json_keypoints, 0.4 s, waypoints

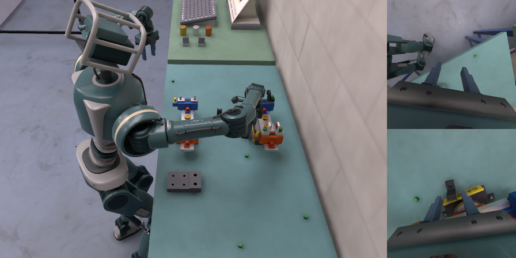R 573 -193 64, 0 0 -100, 69 72 0, 46. L 338 335 230, 1 -1 -100, 96 27 0, 47. Base. Camera -212 -964 1110, 38 60 -70, 85 -52 2
{"right": {"points": [573.5, -193.1, 183.9, 550.2, -217.1, 64.0, 595.9, -169.0, 63.8]}, "left": {"points": [336.9, 335.5, 350.1, 369.7, 343.7, 230.2, 305.4, 325.6, 230.0]}, "base": [0.0, 0.0, 0.000]}

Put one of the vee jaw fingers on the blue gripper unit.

{"right": {"points": [573.3, -192.9, 160.1, 550.2, -216.9, 40.2, 595.9, -168.8, 40.1]}, "left": {"points": [336.8, 335.4, 350.1, 369.6, 343.7, 230.2, 305.3, 325.5, 230.0]}, "base": [0.1, 0.1, 0.000]}
